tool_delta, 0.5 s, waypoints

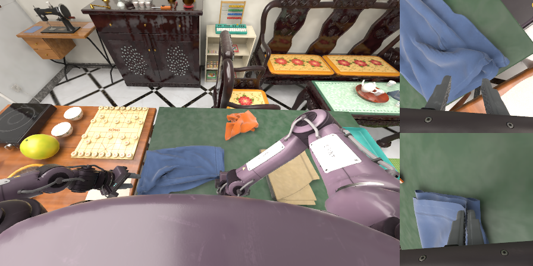R 119 726 187, 2 81 59, -4 59 -80, 3. L -304 640 141, 36 92 17, -65 38 -66, 45. Base. Head 2 58. Camera 1520, 0 84 54, 100 0 0

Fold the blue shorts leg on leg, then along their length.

R500500500500500500497 L515474511492489468505 B500500500 E500500
